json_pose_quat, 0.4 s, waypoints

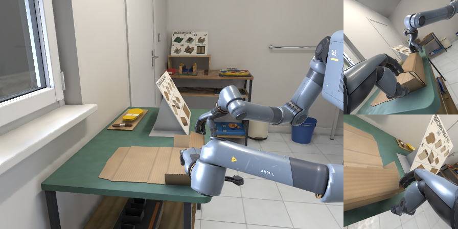R 543 -177 56, 1 -1 -100, 76 -65 1, 61, tips 17 8 123, 27 82 125, 6 88 124, -16 85 121. L 566 157 71, 19 -58 -79, -24 76 -61, 44, tips 17 -16 124, 26 -76 124, 6 -77 124, -15 -77 121. Base. Camera 514 920 489, 15 -94 -29, -99 -16 -1
{"right": {"position": [0.543, -0.177, 0.056], "rotation": [0.006, 0.908, 0.420, 0.004], "gripper": 0.061, "thumb": [0.017, 0.008, 0.123], "index": [0.027, 0.082, 0.125], "middle": [0.006, 0.088, 0.124], "ring": [-0.016, 0.085, 0.121]}, "left": {"position": [0.566, 0.157, 0.071], "rotation": [0.052, -0.146, 0.936, -0.317], "gripper": 0.044, "thumb": [0.017, -0.016, 0.124], "index": [0.026, -0.076, 0.124], "middle": [0.006, -0.077, 0.124], "ring": [-0.015, -0.077, 0.121]}, "base": [0.000, 0.000, 0.000]}

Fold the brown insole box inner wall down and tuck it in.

{"right": {"position": [0.561, -0.169, 0.052], "rotation": [0.002, 0.897, 0.442, -0.001], "index": [0.028, 0.089, 0.125], "middle": [0.006, 0.080, 0.124]}, "left": {"position": [0.568, 0.135, 0.069], "rotation": [0.064, -0.182, 0.926, -0.326], "gripper": 0.042, "index": [0.026, -0.071, 0.124], "middle": [0.006, -0.079, 0.125], "ring": [-0.016, -0.077, 0.121]}, "base": [0.000, 0.000, 0.002]}
